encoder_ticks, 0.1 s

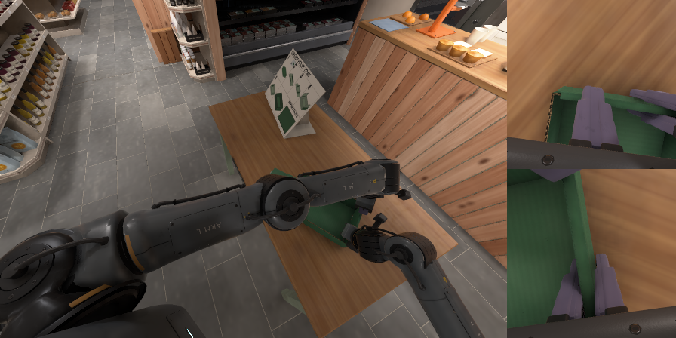R joints 59 32 -72 92 -69 -43 -54, 568 -134 22, 42 5 -91, 13 -99 0, 13. L joints 86 -22 -130 18 -47 46 -109, 645 -122 86, 5 -37 -93, -99 -12 0, 0. Torso joints 385. Base. Camera 212 46 705, 40 36 -84, 66 -75 0
2721,2417,1234,3098,1257,1561,1432,13,3031,1794,565,2248,1511,2568,803,0,385,0,0,2048

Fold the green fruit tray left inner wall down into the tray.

2721,2417,1234,3096,1260,1561,1430,11,3024,1799,542,2257,1547,2573,833,0,386,0,0,2048
